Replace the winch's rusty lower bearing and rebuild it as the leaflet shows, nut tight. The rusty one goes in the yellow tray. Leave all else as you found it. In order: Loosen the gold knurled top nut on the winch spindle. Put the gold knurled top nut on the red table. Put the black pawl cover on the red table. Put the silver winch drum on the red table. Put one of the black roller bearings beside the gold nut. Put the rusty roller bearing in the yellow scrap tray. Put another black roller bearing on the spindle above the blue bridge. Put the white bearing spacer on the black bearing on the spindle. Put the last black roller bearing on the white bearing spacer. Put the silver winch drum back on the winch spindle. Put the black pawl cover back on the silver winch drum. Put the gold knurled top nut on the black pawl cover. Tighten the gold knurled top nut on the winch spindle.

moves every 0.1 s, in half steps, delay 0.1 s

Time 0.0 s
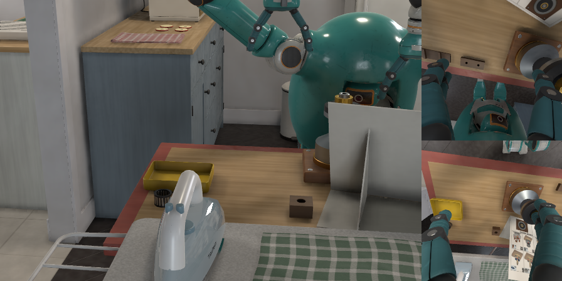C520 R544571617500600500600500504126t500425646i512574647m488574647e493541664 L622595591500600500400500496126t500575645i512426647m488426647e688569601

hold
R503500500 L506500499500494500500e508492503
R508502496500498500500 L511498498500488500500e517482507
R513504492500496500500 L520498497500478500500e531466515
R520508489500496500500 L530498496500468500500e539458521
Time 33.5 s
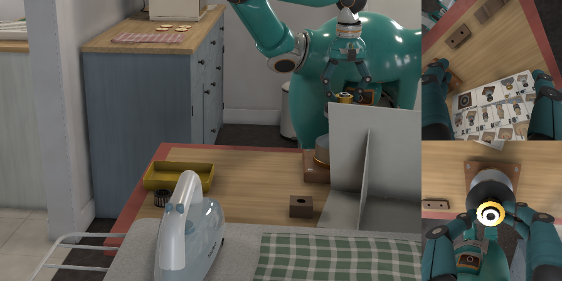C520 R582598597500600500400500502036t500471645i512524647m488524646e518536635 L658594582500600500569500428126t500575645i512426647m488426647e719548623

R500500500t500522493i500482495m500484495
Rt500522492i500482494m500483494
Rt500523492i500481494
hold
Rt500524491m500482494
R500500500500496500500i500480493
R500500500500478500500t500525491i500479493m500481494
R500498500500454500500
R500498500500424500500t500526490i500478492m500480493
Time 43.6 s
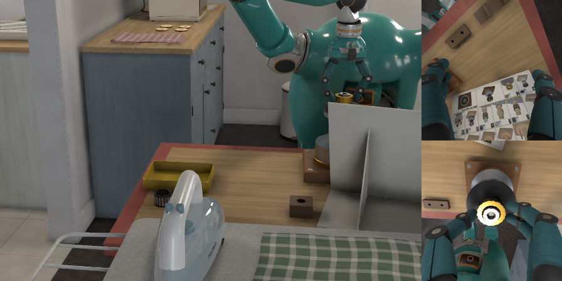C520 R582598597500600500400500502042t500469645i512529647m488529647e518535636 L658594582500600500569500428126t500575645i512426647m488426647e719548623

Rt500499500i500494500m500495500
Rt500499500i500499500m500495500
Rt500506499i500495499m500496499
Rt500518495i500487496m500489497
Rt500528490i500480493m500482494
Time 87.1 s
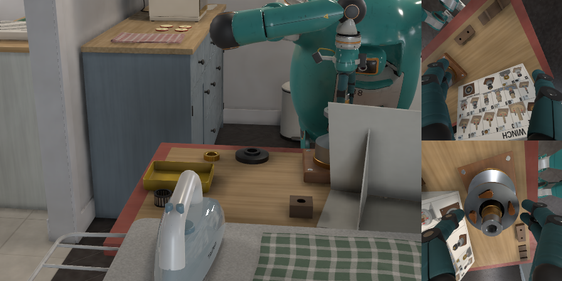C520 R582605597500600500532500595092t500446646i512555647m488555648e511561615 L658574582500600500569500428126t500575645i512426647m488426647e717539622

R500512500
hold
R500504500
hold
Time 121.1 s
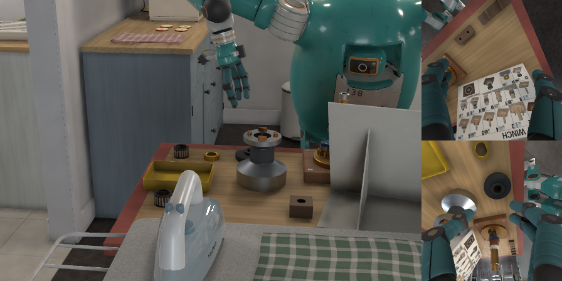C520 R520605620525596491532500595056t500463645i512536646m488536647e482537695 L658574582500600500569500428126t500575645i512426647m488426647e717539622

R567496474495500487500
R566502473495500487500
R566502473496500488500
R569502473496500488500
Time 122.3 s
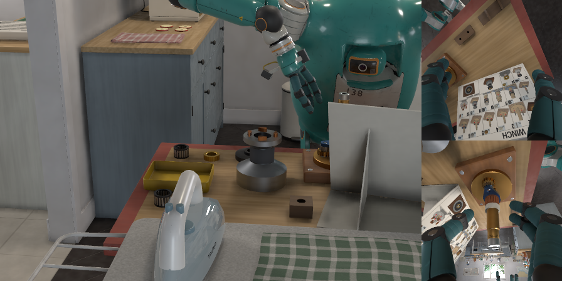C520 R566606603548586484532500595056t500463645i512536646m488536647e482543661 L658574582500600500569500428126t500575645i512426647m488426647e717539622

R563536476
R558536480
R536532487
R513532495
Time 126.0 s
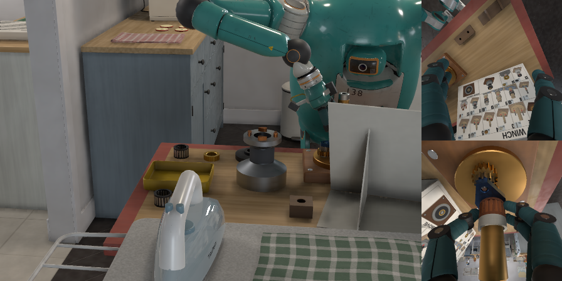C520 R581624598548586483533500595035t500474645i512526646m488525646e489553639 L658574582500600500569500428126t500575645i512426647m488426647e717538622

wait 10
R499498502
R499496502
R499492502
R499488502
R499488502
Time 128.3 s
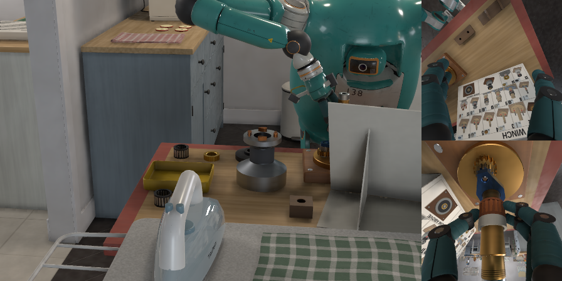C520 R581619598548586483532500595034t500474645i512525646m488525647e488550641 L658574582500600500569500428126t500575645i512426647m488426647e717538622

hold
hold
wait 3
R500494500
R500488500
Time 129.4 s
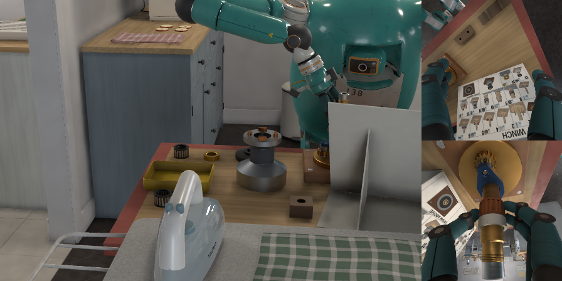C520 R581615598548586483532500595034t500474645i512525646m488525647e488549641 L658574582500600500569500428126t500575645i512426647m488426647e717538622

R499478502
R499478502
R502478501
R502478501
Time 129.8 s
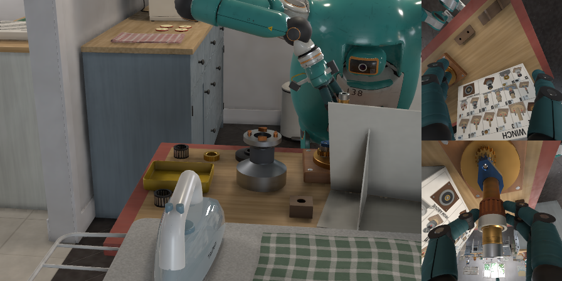C520 R581610598548586483532501595034t500474645i512525646m488525647e488548642 L658574582500600500569500428126t500575645i512426647m488426647e717538622

R502478501e502486504
R500478503
R500476503
R500476503
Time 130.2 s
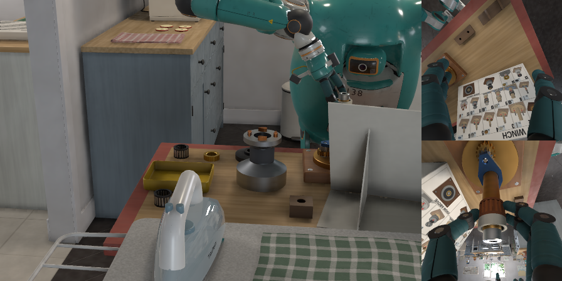C520 R581606598548586483533500595034t500474645i512525646m488525647e488545643 L658574582500600500569500428126t500575645i512426647m488426647e717538622

R500478503
R500478503
R500478503
R502476501
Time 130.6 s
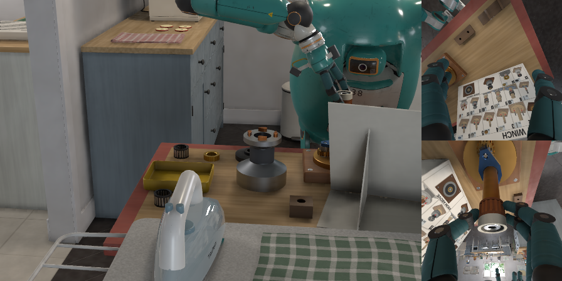C520 R581601598548586483532501595034t500474645i512525646m488525647e488544644 L658574582500600500569500428126t500575645i512426647m488426647e717538622

R498478499
R498478499
R501480498
R501480498
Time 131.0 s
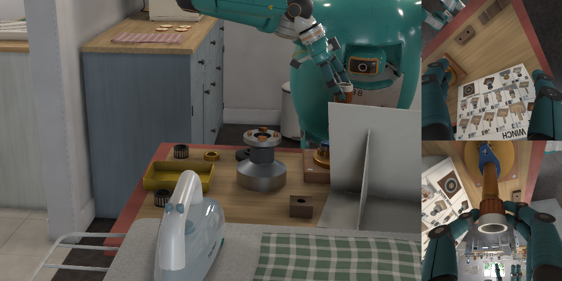C520 R581596598548586483532500595034t500474645i512525646m488525647e488543645 L658574582500600500569500428126t500575645i512426647m488426647e717538622

R500478500
R498478499
R498478499
R500480500
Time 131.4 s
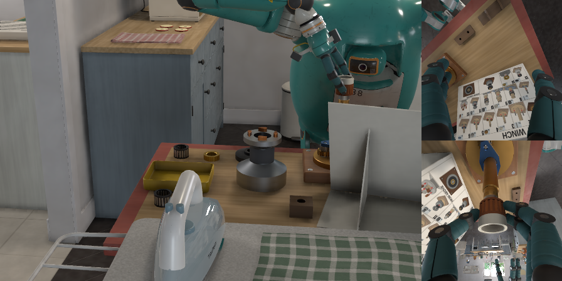C520 R581591598548586483533500595034t500474645i512525646m488525647e488541645 L658574582500600500569500428126t500575645i512426647m488426647e717538622

R500484500
R500488500
R501492498
hold
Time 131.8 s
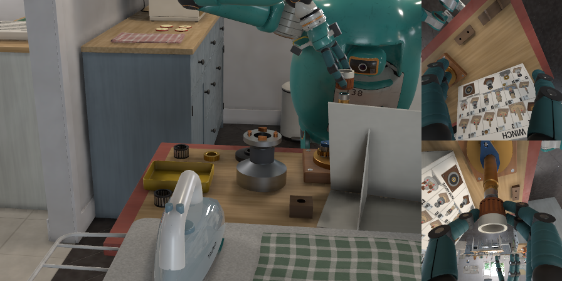C520 R581588598548586483532500595034t500474645i512525646m488525647e488541645 L658574582500600500569500428126t500575645i512426647m488426647e717538622

R500500500
hold
R497500500
R488500499500502500500
R478500497500506500500t500513496i500491497
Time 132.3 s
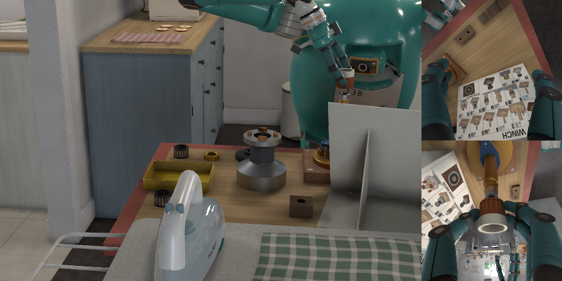C520 R581587598548586483532500595034t500474645i512525646m488525647e488541645 L658574582500600500569500428126t500575645i512426647m488426647e717538622

R462498495500510500500
R452498495500510500500
R447498495500512500500
R447500495500512500500
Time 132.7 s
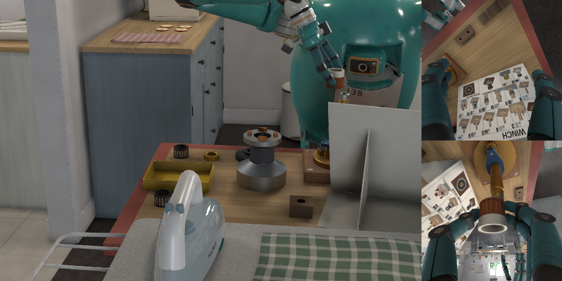C520 R573587597547586480538500592034t500474645i512525646m488525647e485541652 L658574582500600500569500428126t500575645i512426647m488426647e717538622

R446498493500512500500
R445498495500512500500
R445500495500514500500
R446502493502514501500
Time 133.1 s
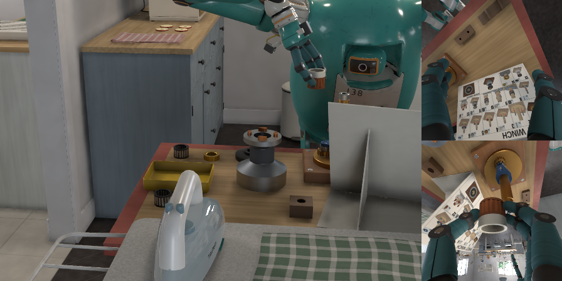C520 R562587595546586476546500589034t500474645i512525646m488525647e482540662 L658574582500600500569500428126t500575645i512426647m488426647e717538622

R447508495502514501500
R449512496500514500500
R449512496500514500500
R447512495500514500500
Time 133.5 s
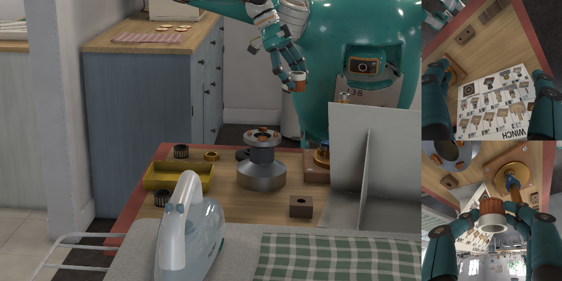C520 R550588594543586471556500583034t500474645i512525646m488525647e481540671 L658574582500600500569500428126t500575645i512426647m488426647e717539622

R447512495499514502500
R447512495499514502500
R449510493500514500500
R449512493500514500500
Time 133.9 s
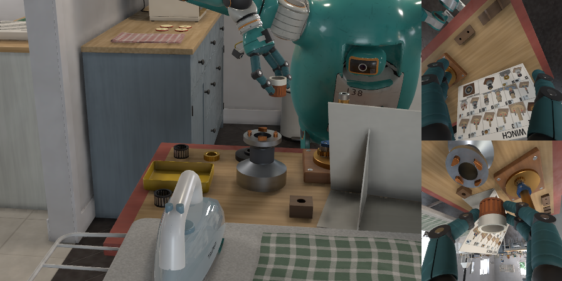C520 R538591592539586467564500577034t500474645i512525646m488525647e480539678 L658574582500600500569500428126t500575645i512426647m488426647e717538622

R449514493500514500500e497508518
R447512492500514500500e497506518
R447510492500514500500
R447514495500514500500
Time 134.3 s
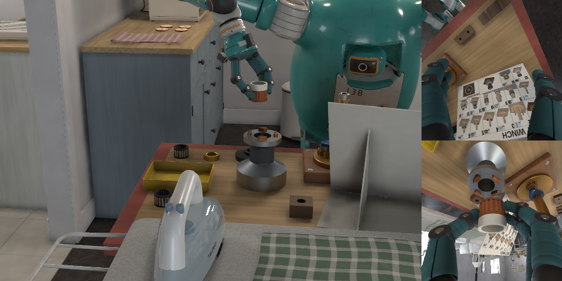C520 R527594590536586463572500569034t500474645i512525646m488525647e480540682 L658574582500600500569500428126t500575645i512426647m488426647e717538622

R447512495499514502500
R446510493499514502500
R446510493500514500500
R447510495500514500500
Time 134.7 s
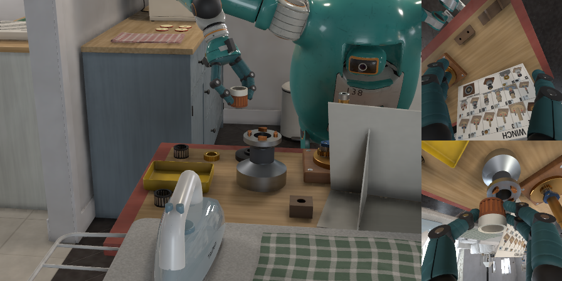C520 R515596589531586459579501561034t500474645i512525646m488525647e480539685 L658574582500600500569500428126t500575645i512426647m488426647e717538622

R449510493502514501500
R449512493502514501500
R451512492500514500500
R451514492500514500500
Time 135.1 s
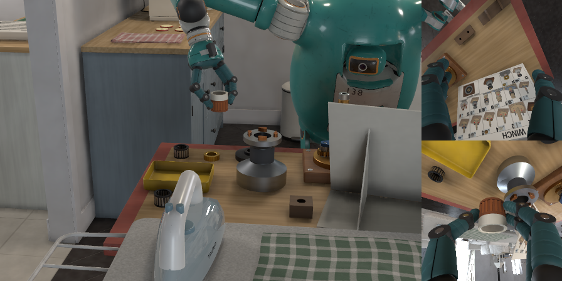C520 R503599587527586457585500553034t500474645i512525646m488525647e480539686 L658574582500600500569500428126t500575645i512426647m488426647e717538622

R457526494499514502500
R463538496499512502500
R466540496500510500500
R468540497500510500500
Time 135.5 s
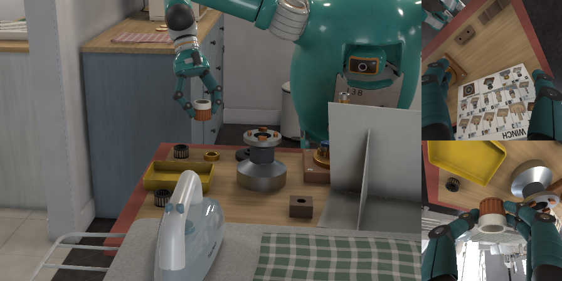C520 R494604586522586454590501544034t500474645i512525646m488525647e480539686 L658574582500600500569500428126t500575645i512426647m488426647e717538622

R467540494500510500500
R467542494500510500500
R469544495500510500500
R472544498499510502500
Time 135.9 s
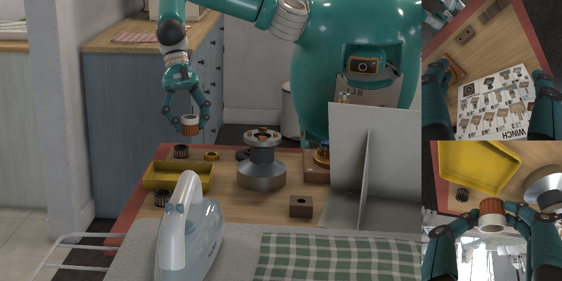C520 R486614585519586453593500537034t500474645i512525646m488525647e480540683 L658574582500600500569500428126t500575645i512426647m488426647e717538622

R484548498
R496552499
R500552500500500500500
R500552503
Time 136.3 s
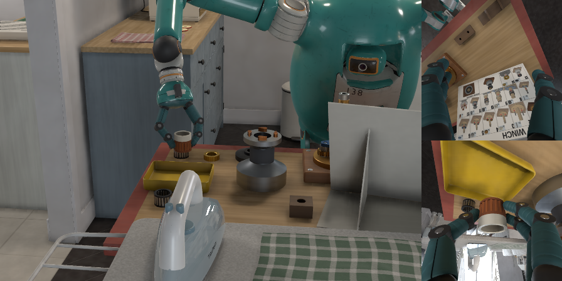C520 R483624584517586451594501533034t500474645i512525646m488525647e479541679 L658574582500600500569500428126t500575645i512426647m488426647e717538622

R500554503
R500552500
R501542498
R500530500
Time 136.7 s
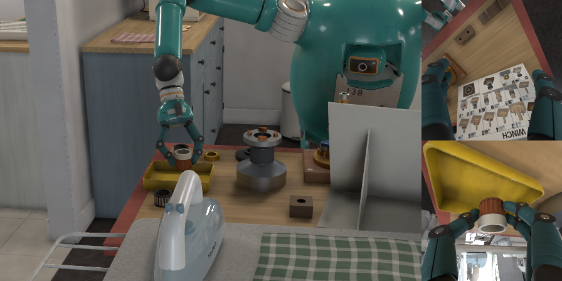C520 R483636584517586451594500533034t500474645i512525646m488525647e479544674 L658574582500600500569500428126t500575645i512426647m488426647e717538622

R498516499
hold
hold
hold
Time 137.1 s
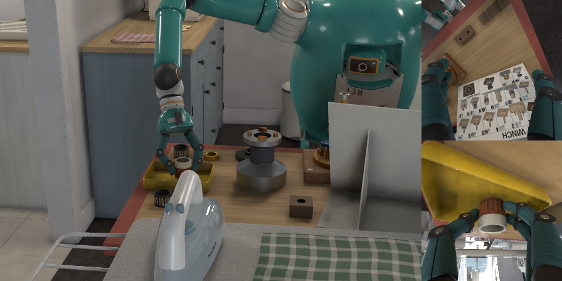C520 R482640584517586451594500533034t500474645i512525646m488525647e479545671 L658574582500600500569500428126t500575645i512426647m488426647e717538622

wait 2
R500502500
R501504498
hold
R500504500
R499504502
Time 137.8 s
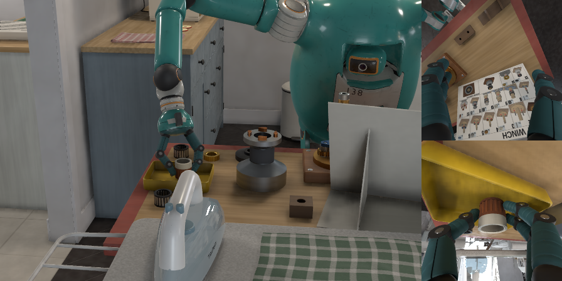C520 R483641584517586451594500533034t500474645i512525646m488525647e479545671 L658574582500600500569500428126t500575645i512426647m488426647e717538622

R500504500
R500504500
R500506500
hold
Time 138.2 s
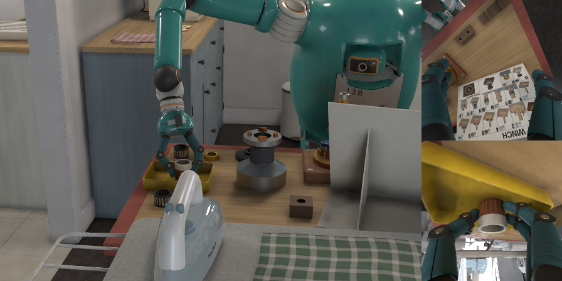C520 R483642584517586451594500533034t500474645i512525646m488525647e479545670 L658574582500600500569500428126t500575645i512426647m488426647e717538622

R500504500
R500504500
R500504500
R500504500
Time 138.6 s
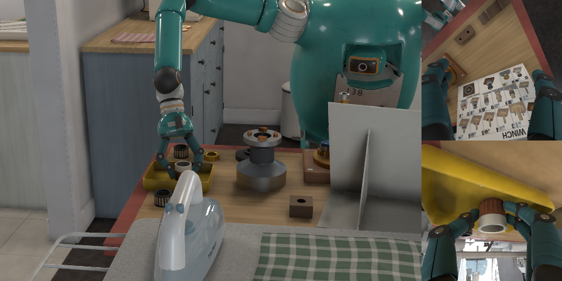C520 R483643584517586452594500533034t500474645i512525646m488525647e479546670 L658574582500600500569500428126t500575645i512426647m488426647e717538622

R499506502
R500500500
hold
hold
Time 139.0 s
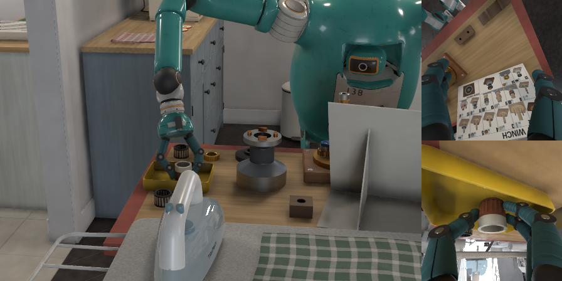C520 R483643584517586452594500533034t500474645i512525646m488525647e479546670 L658574582500600500569500428126t500575645i512426647m488426647e717538622

hold
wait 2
Rt500510498i500493499m500492498
Rt500503499i500498499m500497499
Rt500499500i500501500m500501500
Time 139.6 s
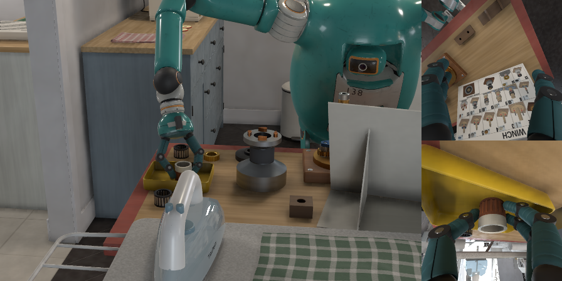C520 R483643584517586452594500533034t500474645i512525646m488525647e479546670 L658574582500600500569500428126t500575645i512426647m488426647e717538622

Rt500498500i500502500m500502500
R499500502t500497500i500503500m500503500
Rt500496500i500505500m500504500
Rt500491500i500511501m500510500
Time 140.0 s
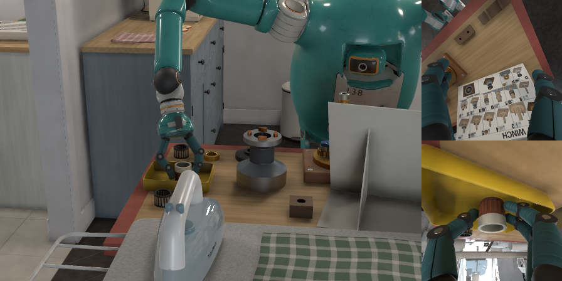C520 R483643584517586451594500533039t500471646i512527646m488527647e479546670 L658574582500600500569500428126t500575645i512426647m488426647e717538622

hold
Ri500509501
Ri500507500
hold
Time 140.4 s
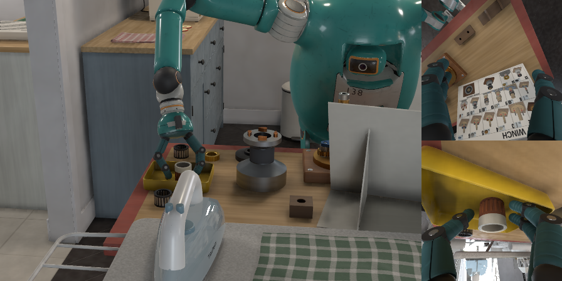C520 R482643584517586451594500533056t500463646i512536646m488536647e479546670 L658574582500600500569500428126t500575645i512426647m488426647e717538622

Ri500504500
hold
hold
R501486498
R501470498
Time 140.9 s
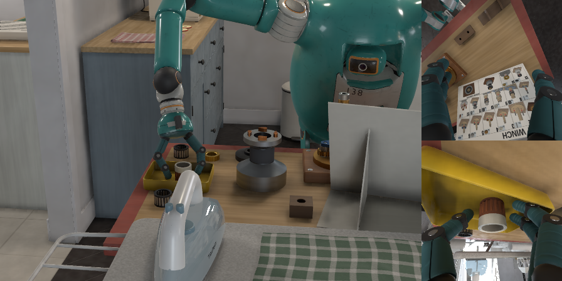C520 R482643584517586452594500533059t500462646i512540646m488537647e479546670 L658574582500600500569500428126t500575645i512426647m488426647e717538622

R500454500i500497500
R500446497
R496448485
R492458470i500498500
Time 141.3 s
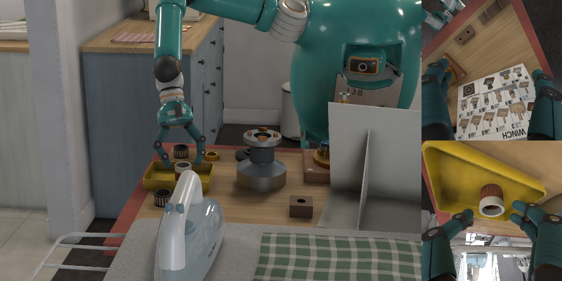C520 R483634584517586451594501533059t500462646i512539646m488537647e479543674 L658574582500600500569500428126t500575645i512426647m488426647e717538622

R485472455
R481486444
R478496441
R478506441
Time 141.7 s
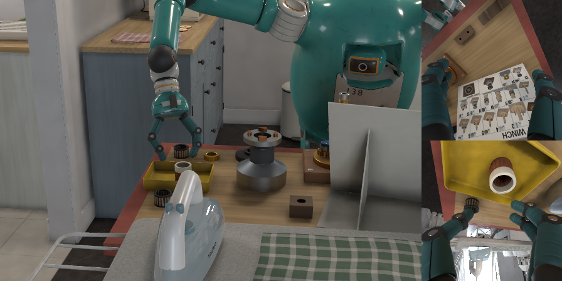C520 R480627575517586452594500533058t500462646i512537646m488537647e479544669 L658574582500600500570500428126t500575645i512426647m488426647e717538622

R476510441
R476510444500500500500
R480518449
R486528454
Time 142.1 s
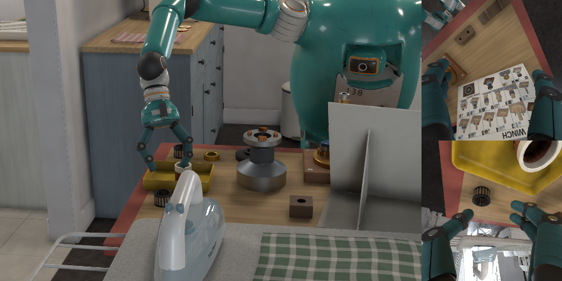C520 R475629562517586452594500534058t500462646i512537646m488537647e481550657 L658574582500600500569500428126t500575645i512426647m488426647e717538622

R490530466
R493526478
R497514490
R500504497
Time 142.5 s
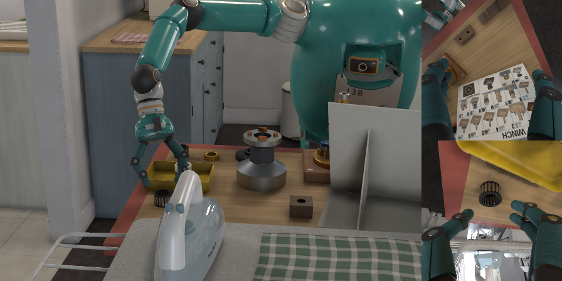C520 R472635554517586452594500534058t500462646i512537646m488537647e484556648 L658574582500600500569500428126t500575645i512426647m488426647e717538622

hold
hold
R500504500
R500508500
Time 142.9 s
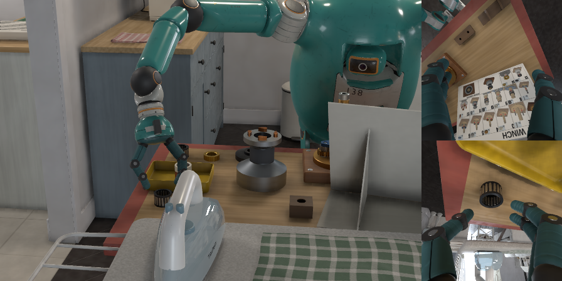C520 R472635554517586452594500533058t500462646i512537646m488537647e484557648 L658574582500600500569500428126t500575645i512426647m488426647e717538622

R499512502e503498492
R498514503e502500497
R499514502
R498516503
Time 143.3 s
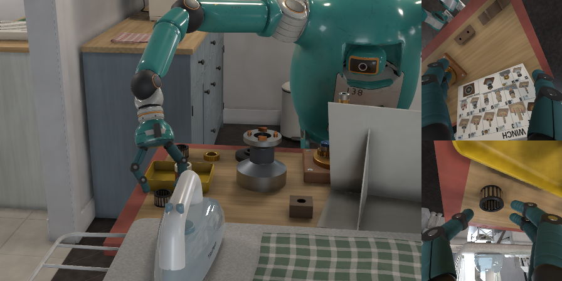C520 R472638554517586452594500533058t500462646i512537646m488537647e484557647 L658574582500600500570500428126t500575645i512426647m488426647e717538622

R499514502
R500516500
R501516498
R500516500
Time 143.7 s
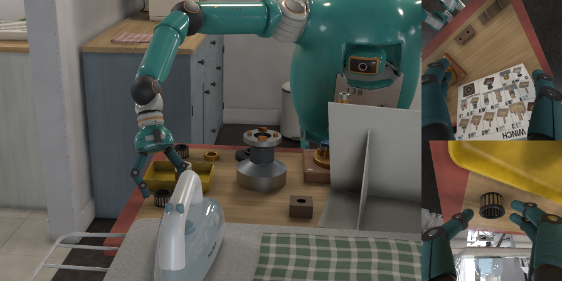C520 R472641554517586452594500533058t500462646i512537646m488537647e484559646 L658574582500600500569500428126t500575645i512426647m488426647e717538622

R500512500
R500508500
hold
hold
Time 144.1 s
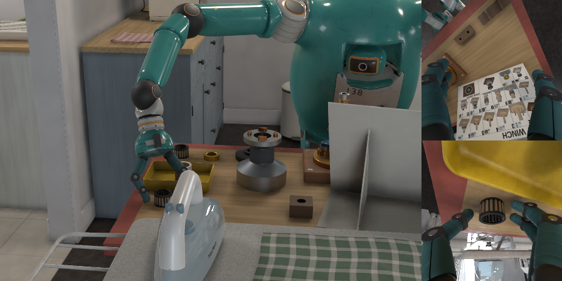C520 R472644554517586452594500533058t500462646i512537646m488537647e484560646 L658574582500600500569500428126t500575645i512426647m488426647e717538622

hold
Rt500505500i500495500m500495500
hold
Rt500505500i500495500m500495500
Rt500505500i500495500m500495500
Rt500505500i500495500m500495500
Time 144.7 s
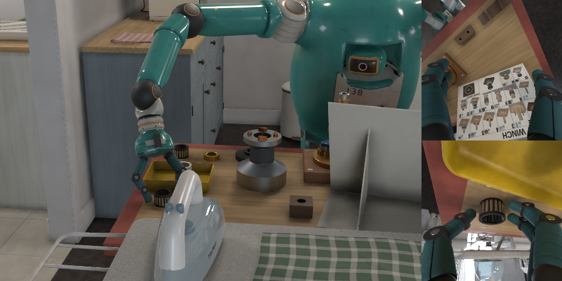C520 R472644554517586452594500533049t500467646i512533647m488533647e484560646 L658574582500600500569500428126t500575645i512426647m488426647e717538622

Rt500505500i500495500m500494500
Rt500506500i500495500m500494500
Rt500506500i500495500m500494500
Rt500500499i500495500m500499500
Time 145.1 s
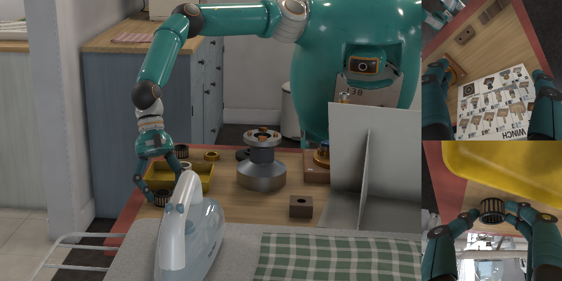C520 R472644554517586452594500533038t500472646i512527647m488527647e484560646 L658574582500600500569500428126t500575645i512426647m488426647e717538622

Ri500499500
Rt500507498i500497499m500494498
Rt500513497i500494498m500491497
Rt500517496i500491498m500488497
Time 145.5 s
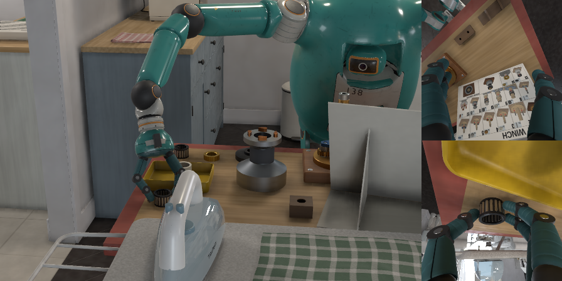C520 R472644554517586452594500533036t500473645i512525647m488526647e484560646 L658574582500600500569500428126t500575645i512426647m488426647e717538622

Rt500515496i500491498
hold
Ri500490497
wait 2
R501484498
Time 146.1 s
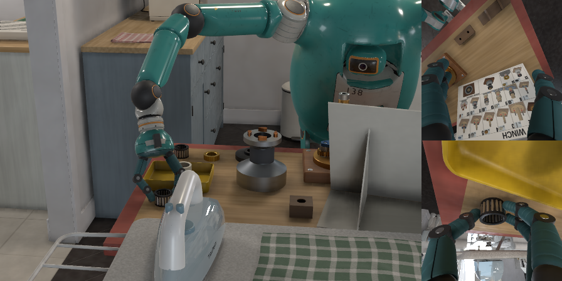C520 R472644554517586452594500533034t500474645i512525646m488527647e484560646 L658574582500600500569500428126t500575645i512426647m488426647e717538622

R501464498
R500444500
R503432502
R511430508500496500500
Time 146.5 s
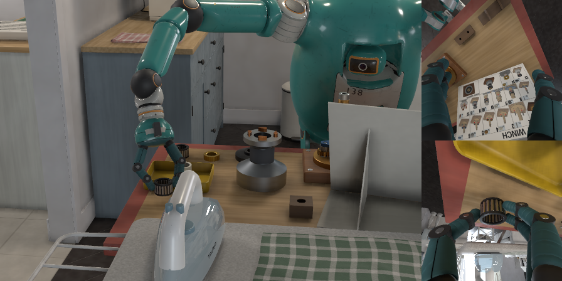C520 R472635554517586452594500533034t500474645i512525646m488527647e484557647 L658574582500600500569500428126t500575645i512426647m488426647e717538622

R521434515500494500500
R532438520500492500500
R540442526500488500500
R545444530501488498500
